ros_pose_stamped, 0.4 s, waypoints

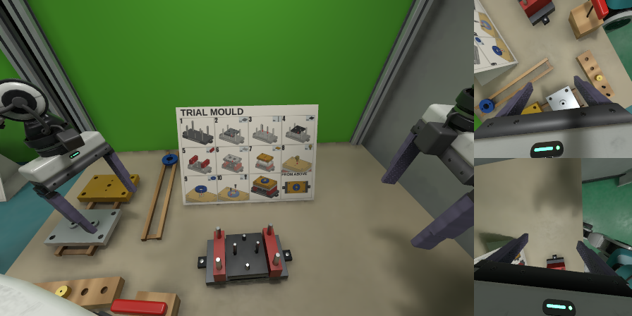R 460 -171 220, 0 0 -100, -99 -16 0, 128. L 294 408 133, 1 -20 -98, -100 -4 0, 109. Base. Camera 148 32 510, 71 29 -64, 38 -93 0
right_pose: {position: {x: 0.4604, y: -0.1706, z: 0.2204}, orientation: {x: -0.763, y: 0.647, z: 0.001, w: 0.000}}
right_gripper: {position: 0.1280}
left_pose: {position: {x: 0.2936, y: 0.4084, z: 0.1327}, orientation: {x: 0.716, y: -0.691, z: 0.073, w: 0.068}}
left_gripper: {position: 0.1088}
base: {forward: 0.0000, left: 0.0000, turn_left: 0.000}

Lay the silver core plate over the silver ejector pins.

right_pose: {position: {x: 0.4610, y: -0.1707, z: 0.2207}, orientation: {x: -0.763, y: 0.646, z: 0.001, w: 0.000}}
left_pose: {position: {x: 0.2657, y: 0.5001, z: 0.1073}, orientation: {x: 0.810, y: -0.585, z: 0.018, w: 0.014}}
left_gripper: {position: 0.1192}
